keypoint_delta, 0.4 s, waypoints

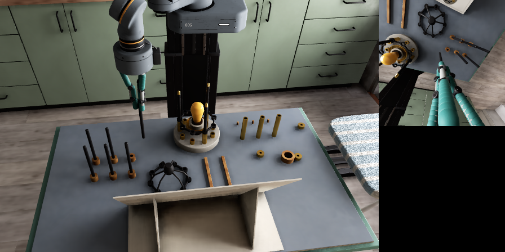R -145 626 750, -1 100 0, -35 -1 -94, 9. Base. Camera 863, 0 69 72, 100 -1 0

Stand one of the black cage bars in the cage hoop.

R620432553498500498502501506
